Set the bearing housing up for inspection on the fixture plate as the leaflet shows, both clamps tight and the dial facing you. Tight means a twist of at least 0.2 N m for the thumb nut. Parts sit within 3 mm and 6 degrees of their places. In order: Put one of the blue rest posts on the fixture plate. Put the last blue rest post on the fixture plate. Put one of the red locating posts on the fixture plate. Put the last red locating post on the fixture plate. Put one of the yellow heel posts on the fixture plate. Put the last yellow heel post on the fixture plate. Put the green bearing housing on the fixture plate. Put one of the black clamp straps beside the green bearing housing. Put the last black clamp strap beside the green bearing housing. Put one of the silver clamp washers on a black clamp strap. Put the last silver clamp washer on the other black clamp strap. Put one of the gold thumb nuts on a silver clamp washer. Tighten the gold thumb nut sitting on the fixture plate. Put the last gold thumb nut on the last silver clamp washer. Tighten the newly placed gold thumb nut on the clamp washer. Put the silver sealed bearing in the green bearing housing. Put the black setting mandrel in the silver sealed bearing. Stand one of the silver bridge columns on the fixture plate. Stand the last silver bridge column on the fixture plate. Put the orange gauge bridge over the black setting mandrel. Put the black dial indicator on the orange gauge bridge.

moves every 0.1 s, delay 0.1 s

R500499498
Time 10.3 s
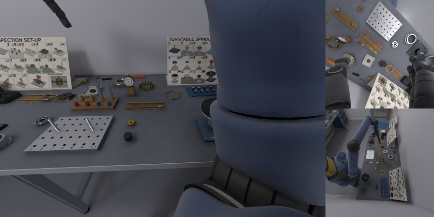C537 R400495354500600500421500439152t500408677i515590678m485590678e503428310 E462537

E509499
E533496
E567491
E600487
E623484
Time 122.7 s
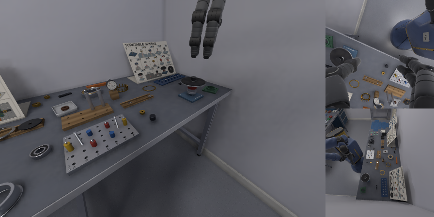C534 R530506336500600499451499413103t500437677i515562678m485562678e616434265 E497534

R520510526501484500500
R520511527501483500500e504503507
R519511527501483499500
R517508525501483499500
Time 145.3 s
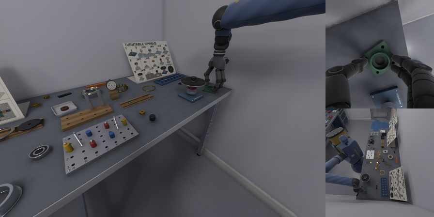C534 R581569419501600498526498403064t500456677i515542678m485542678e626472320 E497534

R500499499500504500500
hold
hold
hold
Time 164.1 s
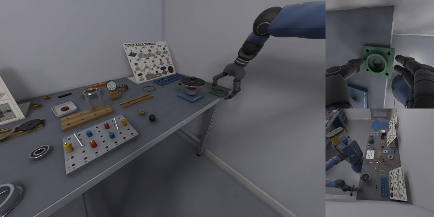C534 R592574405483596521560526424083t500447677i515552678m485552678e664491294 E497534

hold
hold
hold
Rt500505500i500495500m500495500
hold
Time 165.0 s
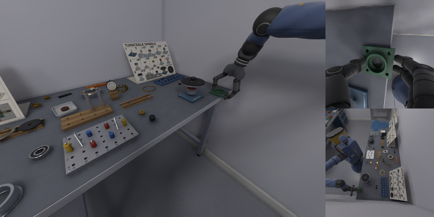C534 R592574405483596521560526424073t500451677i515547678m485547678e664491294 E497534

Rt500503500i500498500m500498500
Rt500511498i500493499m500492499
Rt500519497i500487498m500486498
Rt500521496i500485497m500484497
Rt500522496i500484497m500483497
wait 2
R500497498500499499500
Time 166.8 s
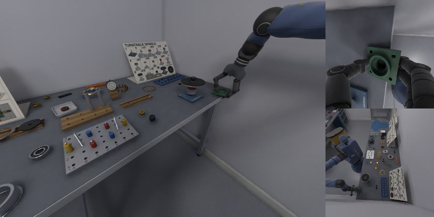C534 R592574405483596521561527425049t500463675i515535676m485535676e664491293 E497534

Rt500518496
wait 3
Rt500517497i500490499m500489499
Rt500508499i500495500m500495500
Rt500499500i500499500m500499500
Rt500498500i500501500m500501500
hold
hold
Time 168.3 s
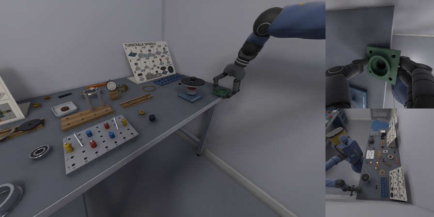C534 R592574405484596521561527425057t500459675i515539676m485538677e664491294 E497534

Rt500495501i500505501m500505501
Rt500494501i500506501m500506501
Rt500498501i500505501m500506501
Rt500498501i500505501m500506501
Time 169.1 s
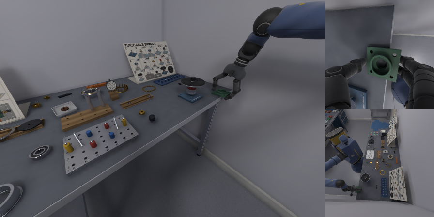C534 R592574405484596521561526425076t500452677i515550678m485551678e664491294 E497534

Rt500495500
hold
Ri500497500m500497500
Ri500495500m500495500
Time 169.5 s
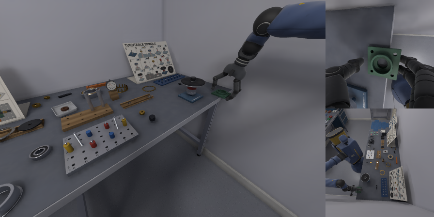C534 R592574405484596521561526425091t500445677i515559678m485559678e664491294 E497534

Rm500495500
Ri500495500m500495500
Rm500495500
Ri500495499m500495500
Rm500495500
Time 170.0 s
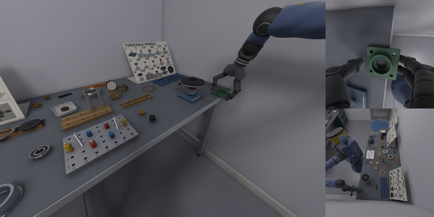C534 R592574405484596521561526425088t500445677i515555678m485556678e664491294 E497534

Ri500496499m500495500
hold
Ri500497500
Ri500498500m500498500
R500498497
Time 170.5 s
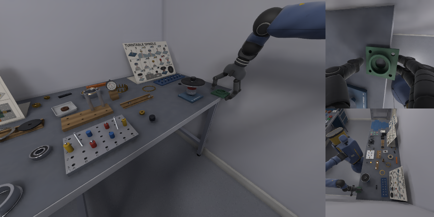C534 R592574405484596521561526425085t500445677i515553678m485553678e664491294 E497534

R502498496
R503497495
R502497495499500499500i500500501m500500499
R502497494497500498500m500501500
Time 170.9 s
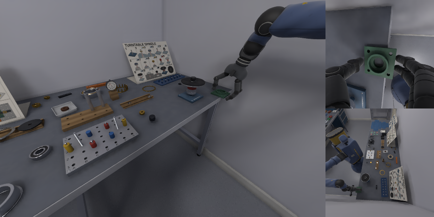C534 R593574403484596521561526425084t500445677i515552678m485552678e665492293 E497534

R501497496497499498500i500501500
hold
hold
hold
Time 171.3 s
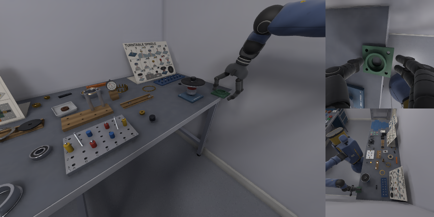C534 R594573402485597518562523425085t500445677i515552678m485553678e664490293 E497534

hold
hold
R499499499
hold
R499499499
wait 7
R499499500
R498499501t500504500i500496500m500496500
Rt500505500i500495500m500495500
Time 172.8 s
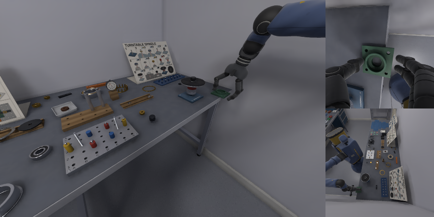C534 R594574402485597518562523425085t500445677i515552678m485553678e663490294 E497534

Rt500505500i500495500m500495500
Rt500505500i500495500m500495500
Rt500505500i500495500m500495500
Rt500505500i500495500m500495500
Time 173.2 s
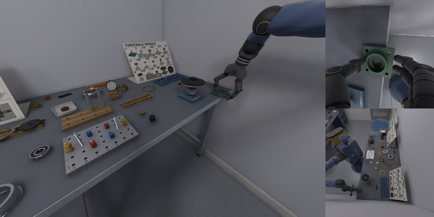C534 R593574403485597518562523425074t500451677i515547678m485547678e663490294 E497534

Rt500501500i500499500m500499500
Rt500508499i500494499m500494499
Rt500516497i500488498m500488498
Rt500522496i500484498m500483497
Ri500484498
Rt500523496i500483498m500482498
Rt500522496m500483497
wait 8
R499497499
R499496500
R498495500
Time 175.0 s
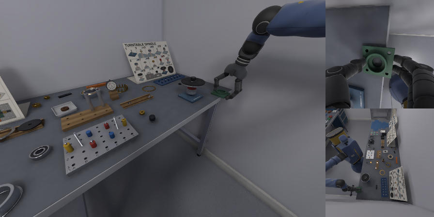C534 R593574402486597517562523425069t500453676i515544678m485544678e663490294 E497534

R497494501
R497493501
R497494502
R497494502
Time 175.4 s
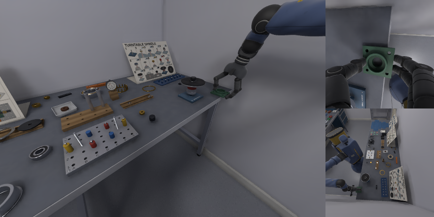C534 R593573403486597517562523425069t500454676i515545678m485545678e662489294 E497534

R498494500
R498494499
hold
hold
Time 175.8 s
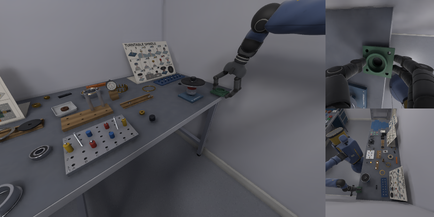C534 R592572404486597517562523425069t500454676i515545678m485545678e662489295 E497534

hold
R500497499
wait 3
R499492499
R498488500
R496485502
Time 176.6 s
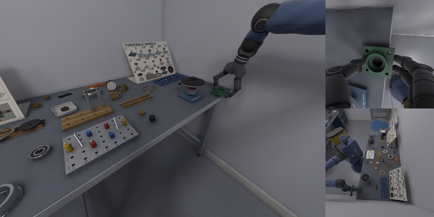C534 R592572404485597517562523425069t500454676i515545678m485545678e661489295 E497534

R495486504
R493488507
R492491509
R491492510
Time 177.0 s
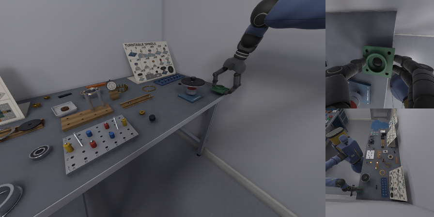C534 R591567406485597518562523425069t500454676i515545678m485545678e659486297 E497534

R490492510
R491492509
R492494507
R496495504
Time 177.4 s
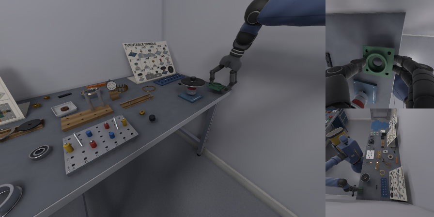C534 R587565410486597517562523425069t500454676i515545678m485545678e655484301 E497534

hold
hold
hold
R498488499
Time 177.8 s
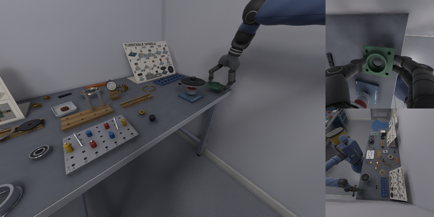C534 R586565412486597517562523425069t500454676i515545678m485545678e654483302 E497534

R498479499e494492498
R497469499
R497464500
R497457501
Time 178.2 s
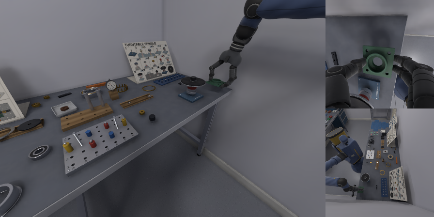C534 R586558412485597517562523425068t500454676i515545678m485545678e652480301 E497534

R495454500e483479499
R490451497e479474496
R485452493e475467490
R475463485e480472488
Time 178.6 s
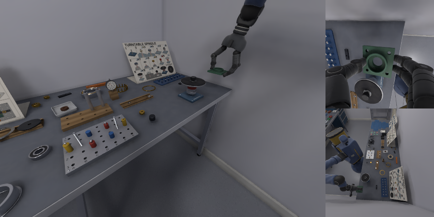C534 R584540412485597517562523425068t500454676i515545678m485545678e645471299 E497534

R467476476
R463489471
R462495470500501500500i500482497
R460499469e499497497
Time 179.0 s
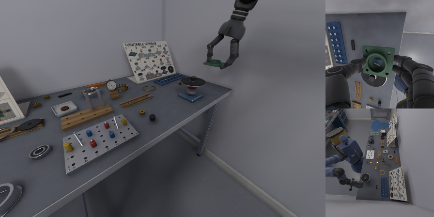C534 R574530406486597518562523425068t500454676i515545678m485545678e640462294 E497534

R460499469
R459498470
R460497471e495496501
R460497471
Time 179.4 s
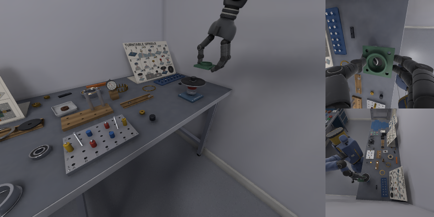C534 R555530392487597518561523424068t500454676i515544678m485545678e638460293 E497534

R461496471
R460497470e491495502
R459498470
R459499469
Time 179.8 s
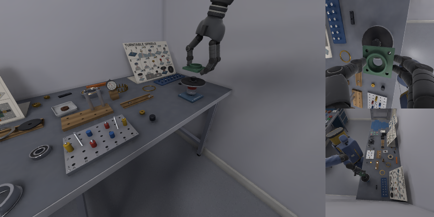C534 R538530380487597518561523424068t500454676i515544678m485545678e634457294 E497534

R459500470e487493506
R458501470
R458501469
R458502470e482493507
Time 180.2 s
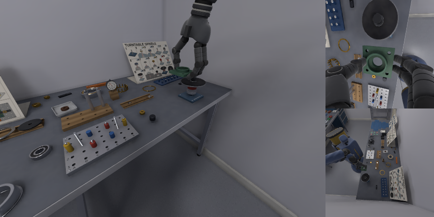C534 R521531368487597518561523424068t500454676i515544678m485545678e628453295 E497534

R459501471500500500500
R459502472
R460503472e481500517
R460504472
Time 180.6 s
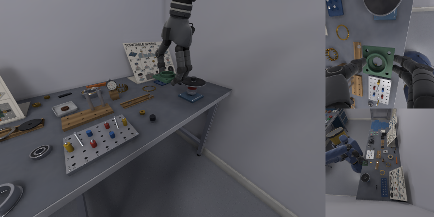C534 R504532357488597519561522424068t500454676i515544678m485545678e618449298 E497534

R460503472
R459503471e474494509
R459504470
R459504470e471493508
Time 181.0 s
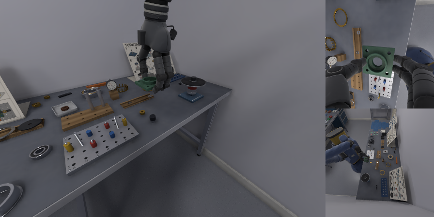C534 R489534347487597519561522424068t500454676i515544678m485545678e606446304 E497534

R460503471
R460503471e467492507
R459504471
R458505471e463494506
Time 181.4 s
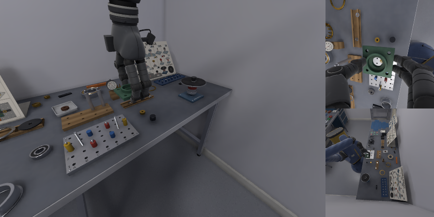C534 R471537334487597519561522424068t500454676i515544678m485545678e592442307 E497534

R458506471
R460508471
R464512473e464498506
R473520480
